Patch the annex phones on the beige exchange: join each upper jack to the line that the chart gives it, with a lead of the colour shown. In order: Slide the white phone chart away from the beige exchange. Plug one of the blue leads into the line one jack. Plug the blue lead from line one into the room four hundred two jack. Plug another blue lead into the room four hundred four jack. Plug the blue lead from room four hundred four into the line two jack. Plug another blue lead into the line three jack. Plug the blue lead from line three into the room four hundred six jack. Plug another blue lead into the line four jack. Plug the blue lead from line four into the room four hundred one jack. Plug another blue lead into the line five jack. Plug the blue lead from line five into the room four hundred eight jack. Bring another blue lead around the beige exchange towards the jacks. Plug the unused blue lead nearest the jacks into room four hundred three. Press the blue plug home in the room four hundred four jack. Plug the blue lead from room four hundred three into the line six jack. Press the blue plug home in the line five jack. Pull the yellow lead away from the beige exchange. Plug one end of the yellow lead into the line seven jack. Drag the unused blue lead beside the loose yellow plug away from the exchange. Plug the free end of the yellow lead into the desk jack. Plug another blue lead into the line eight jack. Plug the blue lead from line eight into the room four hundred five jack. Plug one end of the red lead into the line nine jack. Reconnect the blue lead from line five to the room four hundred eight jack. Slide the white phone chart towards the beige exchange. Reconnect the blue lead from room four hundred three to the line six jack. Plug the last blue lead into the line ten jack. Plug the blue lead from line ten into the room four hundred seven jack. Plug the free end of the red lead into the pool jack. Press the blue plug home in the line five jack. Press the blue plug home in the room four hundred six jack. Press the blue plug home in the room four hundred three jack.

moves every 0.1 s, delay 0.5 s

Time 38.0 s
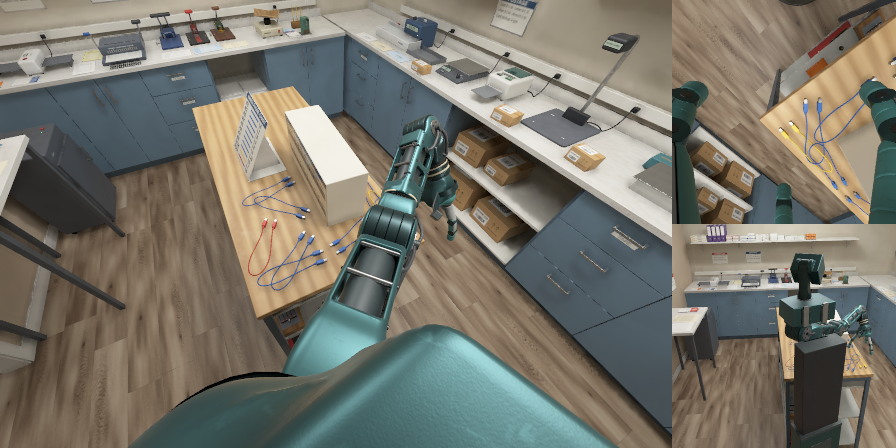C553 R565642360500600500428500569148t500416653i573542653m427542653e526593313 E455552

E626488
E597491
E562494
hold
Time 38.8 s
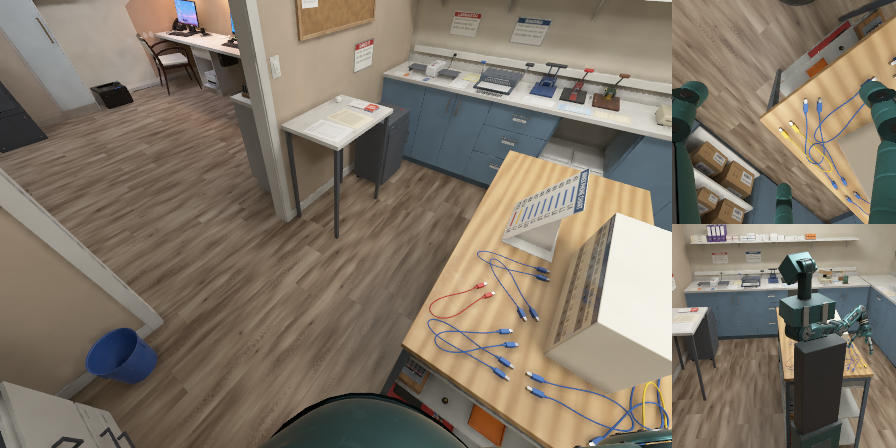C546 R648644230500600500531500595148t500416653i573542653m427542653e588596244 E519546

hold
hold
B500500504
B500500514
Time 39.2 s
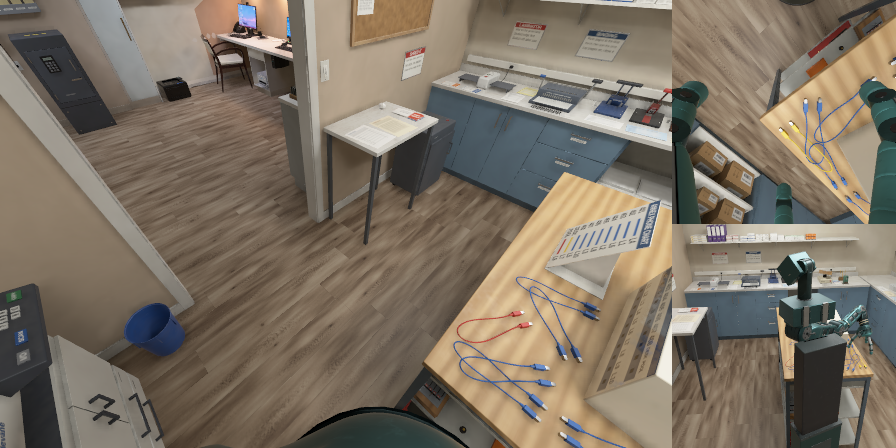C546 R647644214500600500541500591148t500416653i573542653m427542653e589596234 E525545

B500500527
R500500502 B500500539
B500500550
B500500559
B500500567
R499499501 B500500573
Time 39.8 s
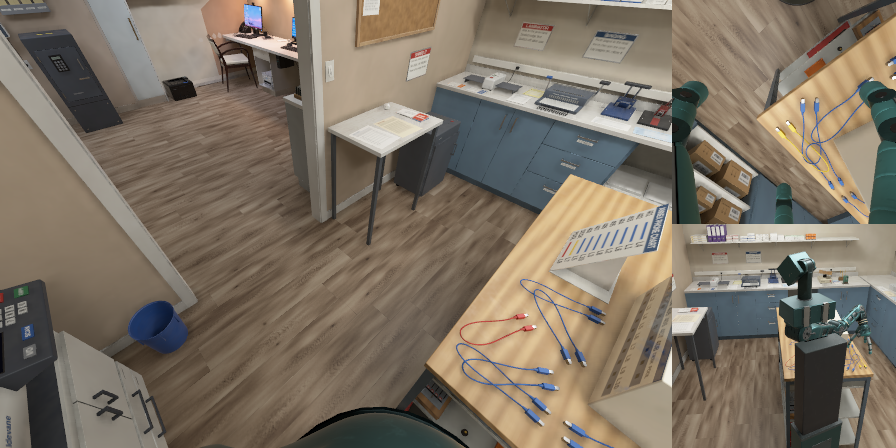C546 R647644214500600500541500591148t500416653i573542653m427542653e589596234 E525545

B500500579
B500500582
R500500501 B500500582
B500500581
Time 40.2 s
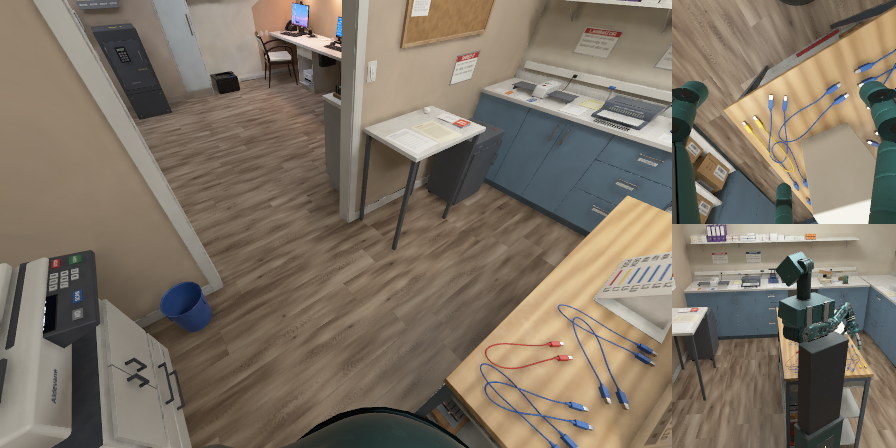C546 R647645214500600500541500591148t500416653i573542653m427542653e589596232 E525545

B500500579
B500500574
B500500567
R499500499 B500500559
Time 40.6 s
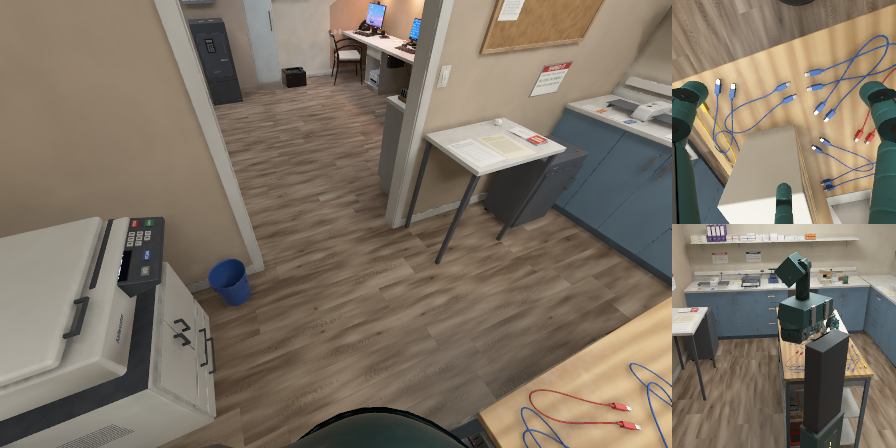C546 R647644214500600500541500591148t500416653i573542653m427542653e589596232 E525545

B500500549
B500500538
R500500498 B500500527
B500500515
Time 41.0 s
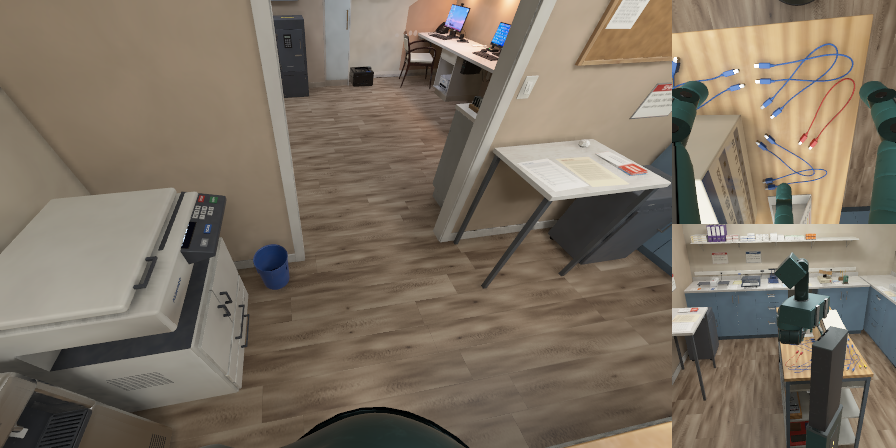C546 R647644214500600500541500591148t500416653i573542653m427542653e589596232 E525545

R500500498 B501500505
B506500499
B513500499
B520500499
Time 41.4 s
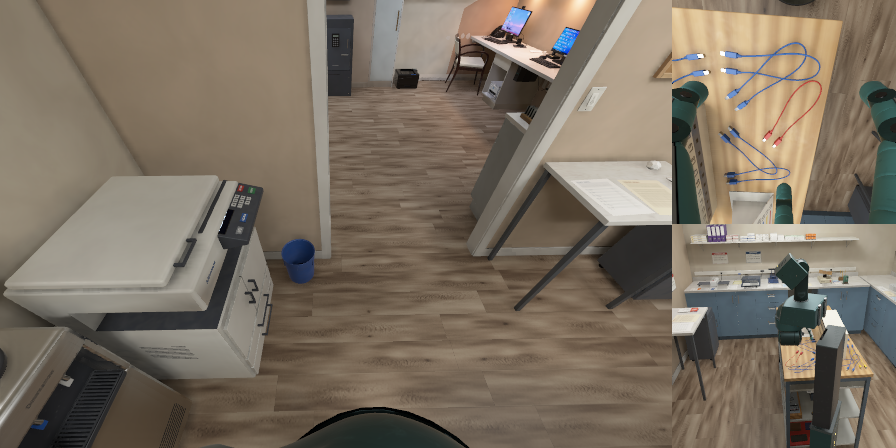C546 R647644214500600500541500591148t500416653i573542653m427542653e589596233 E525545

B526500500
B533500500
R501500502 B540500500
B546500500
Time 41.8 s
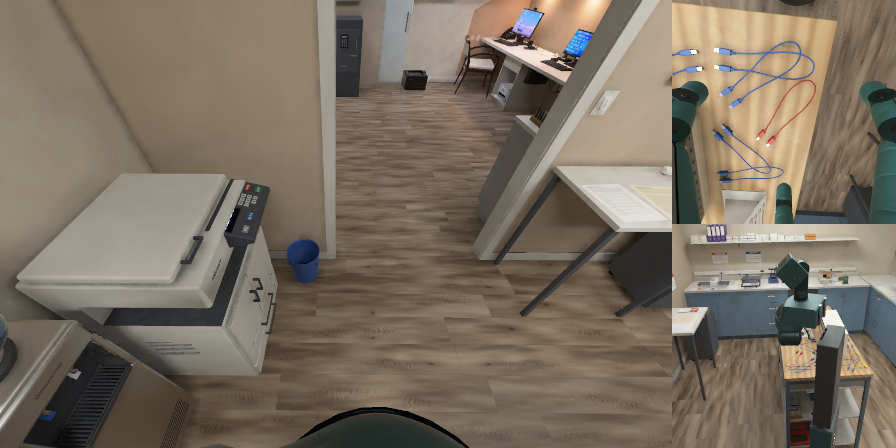C546 R647644214500600500541500591148t500416653i573542653m427542653e589596235 E525545

B551500500
B556500500
B560500500
B564500500
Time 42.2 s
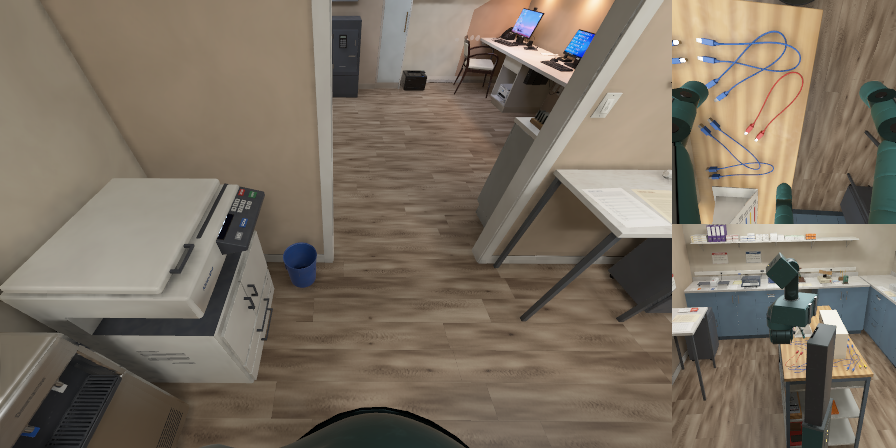C546 R647644214500600500541500591148t500416653i573542653m427542653e588596233 E525545

B568500500
B571500500
B574500500
B575500500
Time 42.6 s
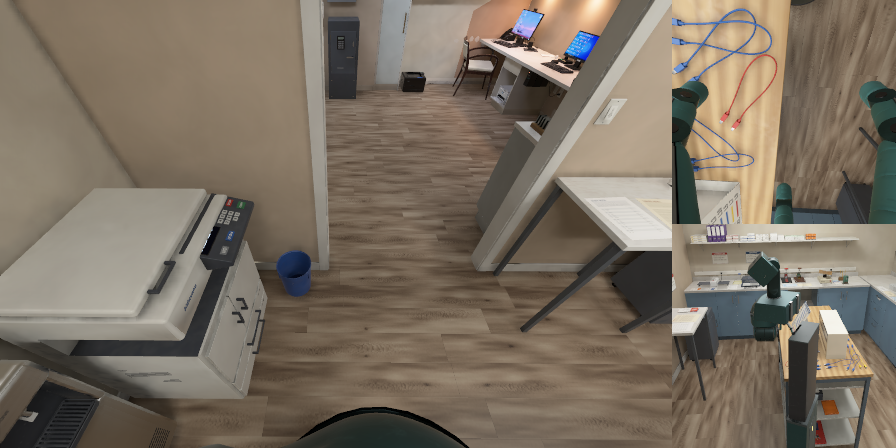C546 R647644214500600500541500591148t500416653i573542653m427542653e588596232 E525545

B577500500
B577500500
B577500500
B576500500
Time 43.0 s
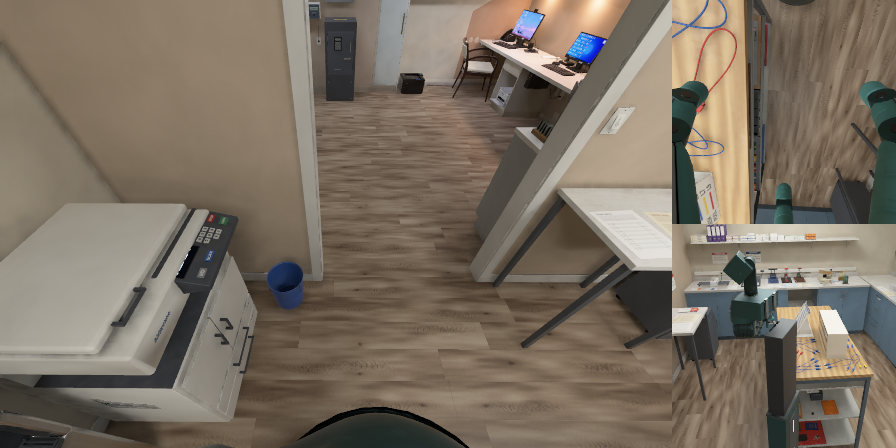C546 R647644214500600500541500591148t500416653i573542653m427542653e587596231 E525545

B575500500
B572500500
B569500500
B566500500
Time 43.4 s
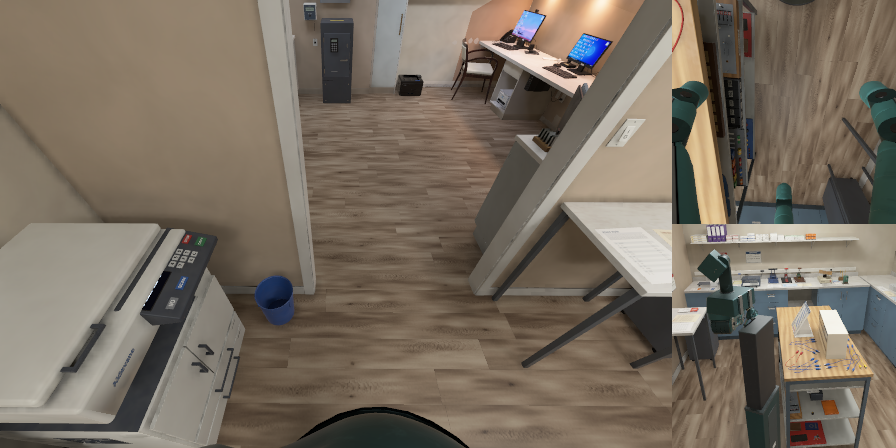C546 R647644213500600500541500591148t500416653i573542653m427542653e587596230 E525545

B563500500
B558500500
B553500500
B548500500
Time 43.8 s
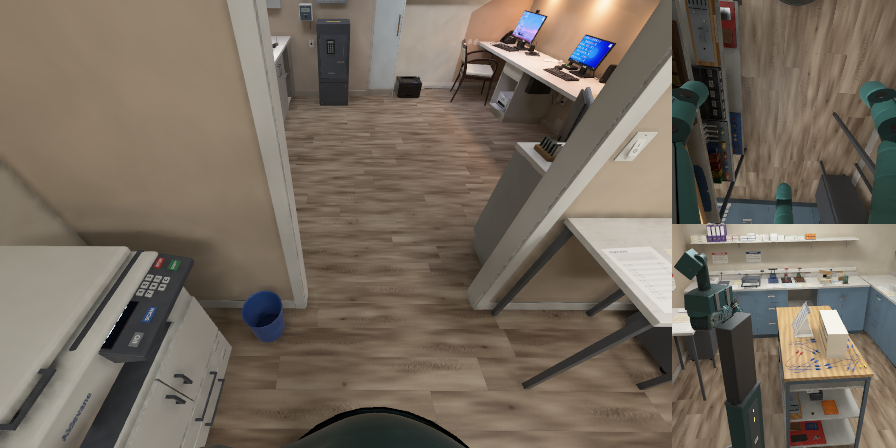C546 R647644213500600500541500591148t500416653i573542653m427542653e587596230 E525545

B543500500
B536500500
B530500500
B524500500
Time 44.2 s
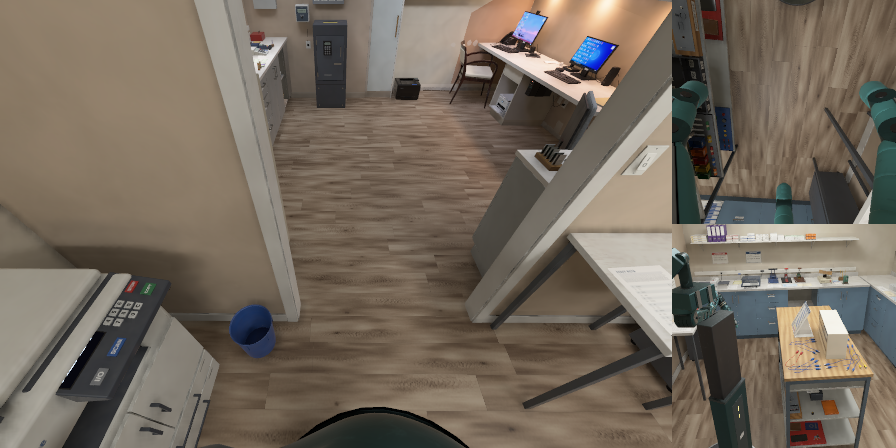C546 R647644213500600500541500591148t500416653i573542653m427542653e587596231 E525545

B517500500
B509500500
B503500499
B502500497
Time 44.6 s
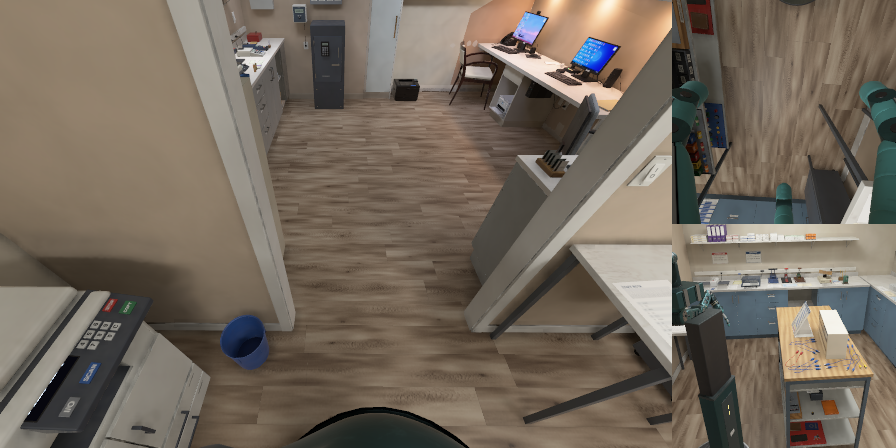C546 R647644213500600500541500591148t500416653i573542653m427542653e588596232 E525545

B504500493
B508500488
B511499483
B513499478
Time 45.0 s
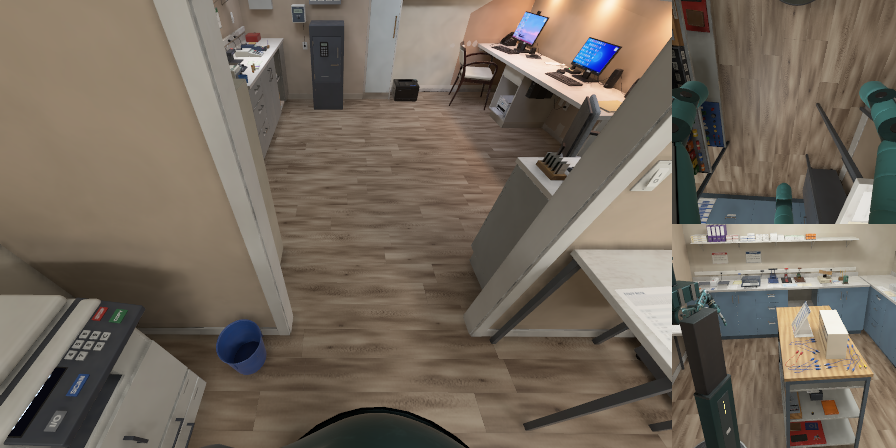C546 R647644213500600500541500591148t500416653i573542653m427542653e588596233 E525545

B515499475
R500500499 B518499471
B522499467
B524499463
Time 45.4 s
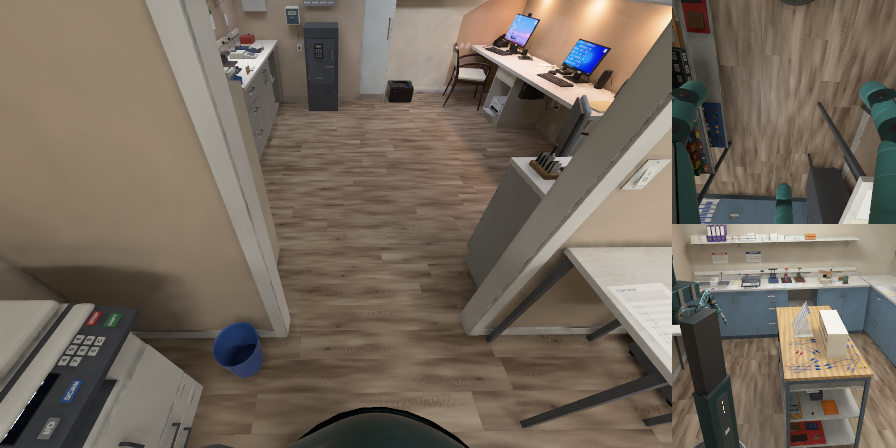C546 R647644214500600500541500591148t500416653i573542653m427542653e589596235 E525545

R500500501 B527499459
B529498455
B532498451
B533498448
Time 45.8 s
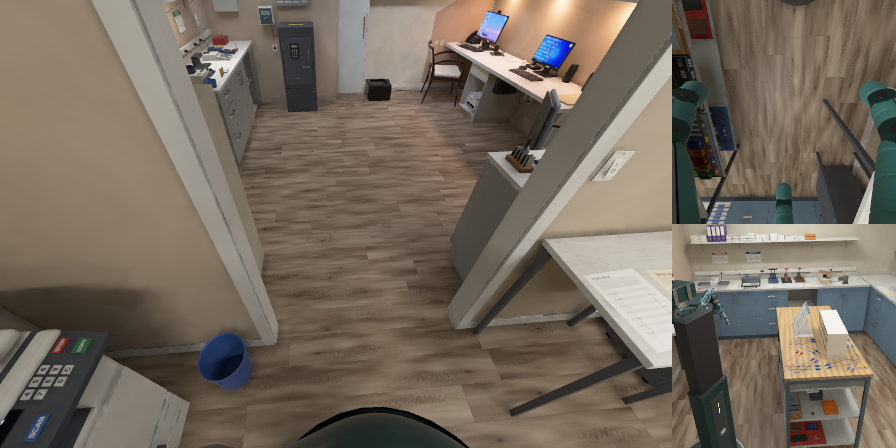C546 R647644213500600500541500591148t500416653i573542653m427542653e588596235 E525545

B536498445
B538498440
B540497437
B542497433
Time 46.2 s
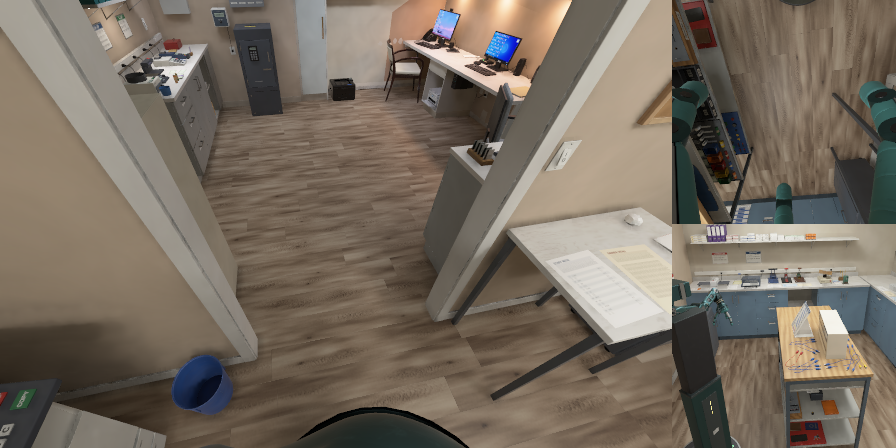C546 R647644213500600500541500591148t500416653i573542653m427542653e588596234 E525545

R501500499 B544497431
B546497429
B547496425
B549496422
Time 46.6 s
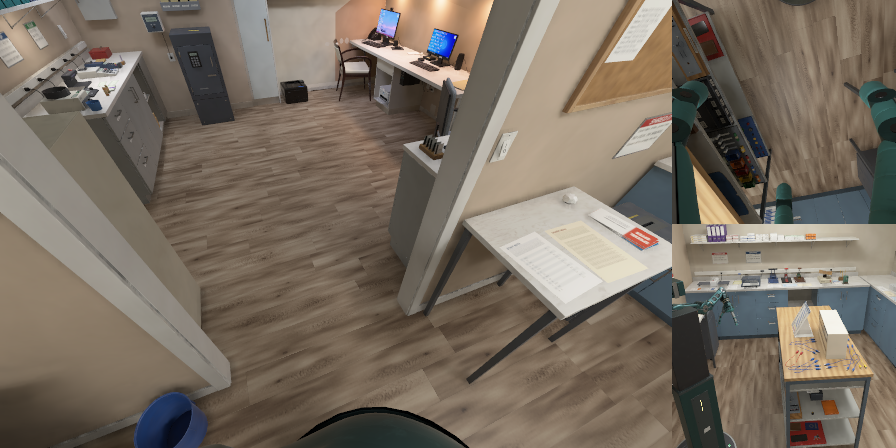C546 R647644213500600500541500591148t500416653i573542653m427542653e588596234 E525545

B550496421
B552496420
B553495416
B554495414
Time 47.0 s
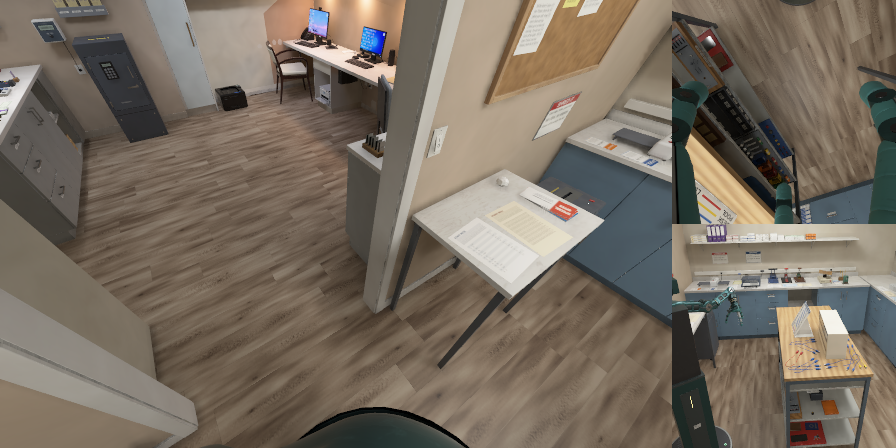C546 R647644213500600500541500591148t500416653i573542653m427542653e588596234 E525545

B555495414
B556495414
B556495412
B556495411
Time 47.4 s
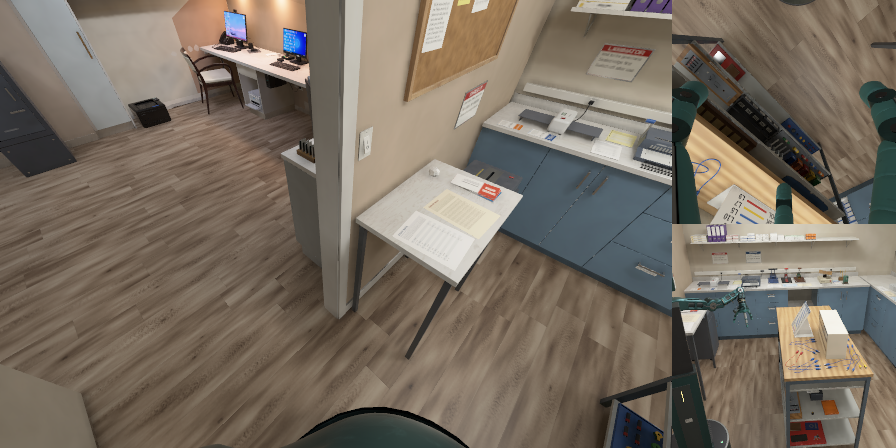C546 R647644213500600500541500591148t500416653i573542653m427542653e588596234 E525545

B557494410
B557494410
B557494411
B557495413
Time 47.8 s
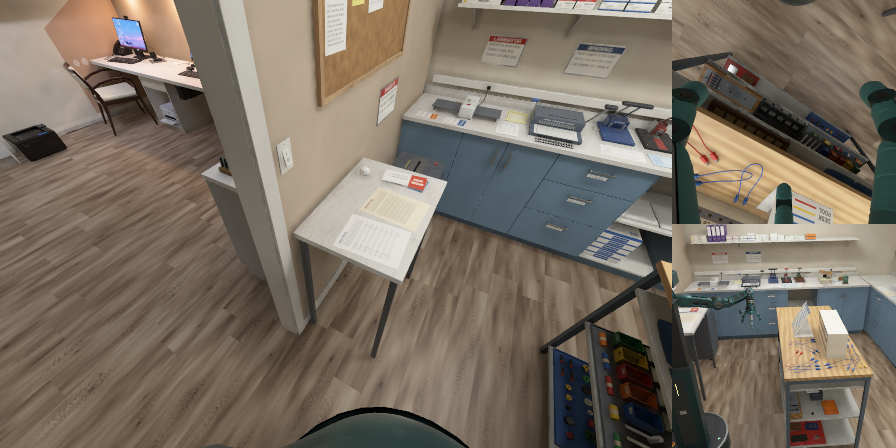C546 R647644213500600500541500591148t500416653i573542653m427542653e588596234 E525545

B557495413
B557495413
B556495413
B555495414
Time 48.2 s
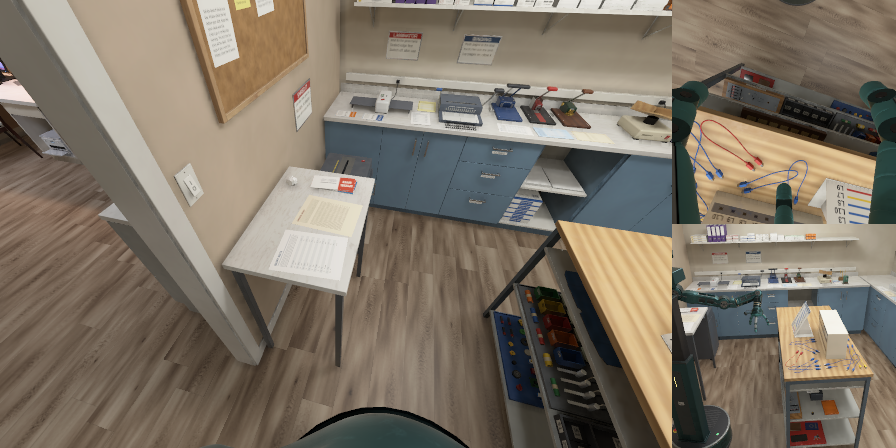C546 R647644213500600500541500591148t500416653i573542653m427542653e588596234 E525545

B554495416
B554495418
B553495420
B552495422
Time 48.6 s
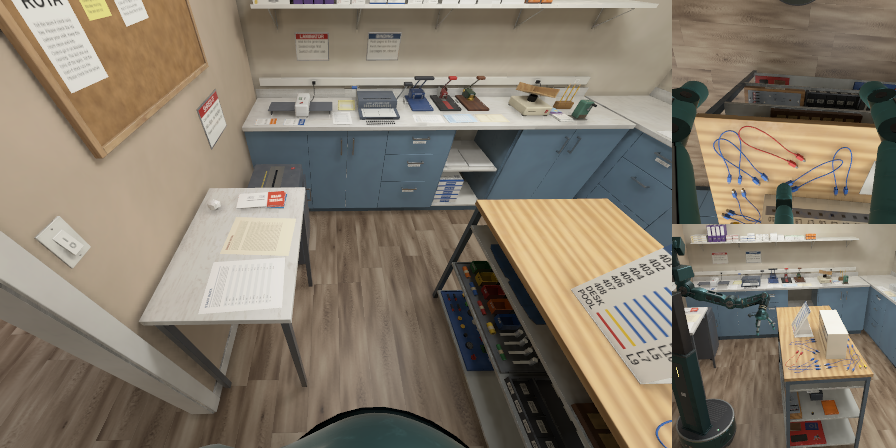C546 R647644213500600500541500591148t500416653i573542653m427542653e588596234 E525545

B551496424
B549496427
B547496429
B546497431
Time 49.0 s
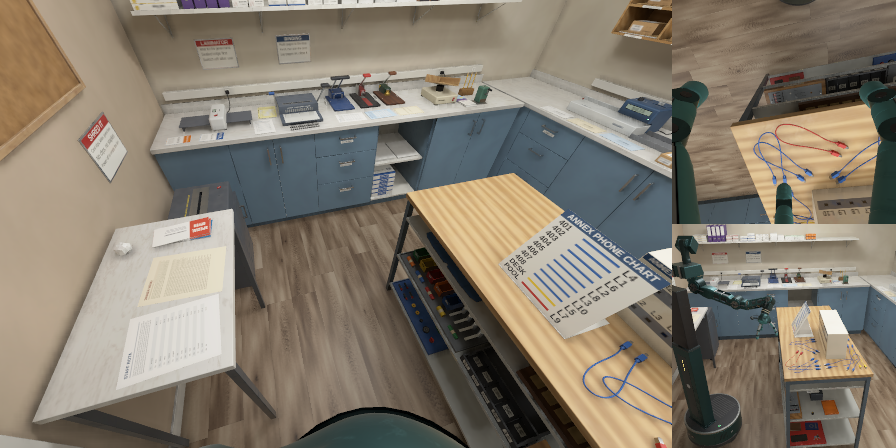C546 R647644213500600500541500591148t500416653i573542653m427542653e588596234 E525545

B545497435
R500500500 B542497437
B540497439
B538498444
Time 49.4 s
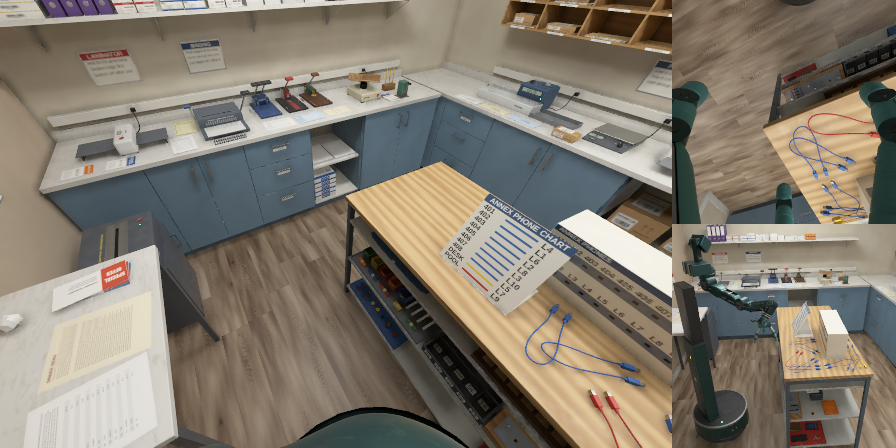C546 R647644213500600500541500591148t500416653i573542653m427542653e588596234 E525545

B537498448
B534498451
R500500500 B532499453
B529499458
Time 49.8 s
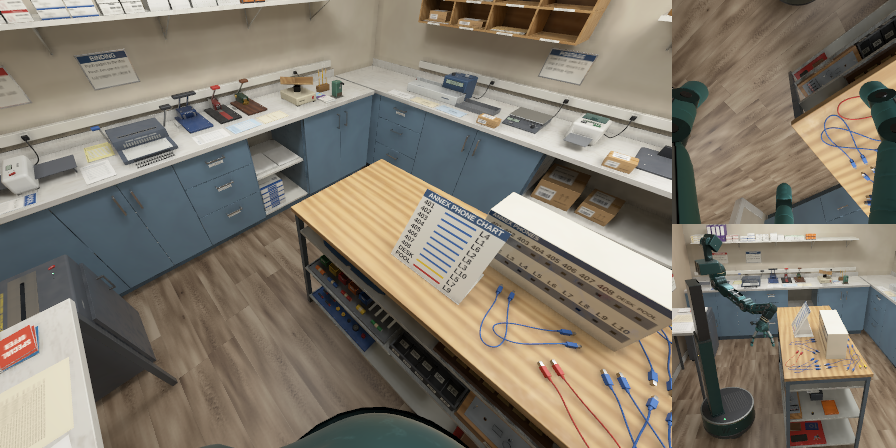C546 R647644213500600500541500591148t500416653i573542653m427542653e588596234 E525545

B527499461
B525499464
B522499469
B520500472
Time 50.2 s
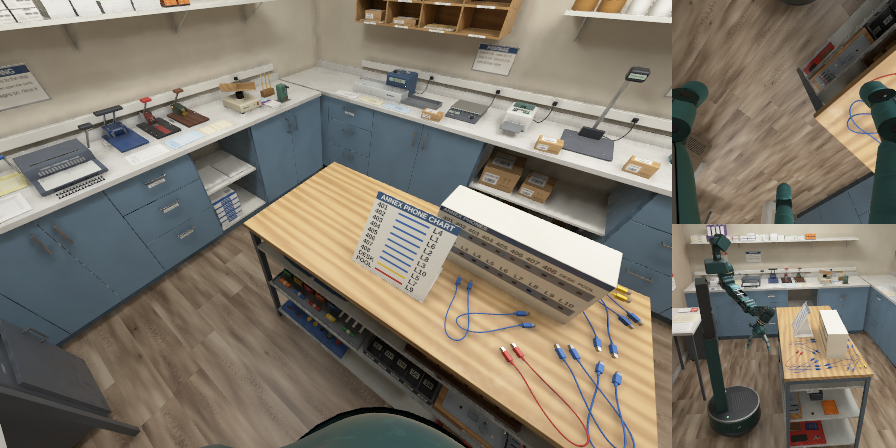C546 R647644213500600500541500591148t500416653i573542653m427542653e588596234 E525545

R499500501 B517500476
B514500478
B511500482
B509500485
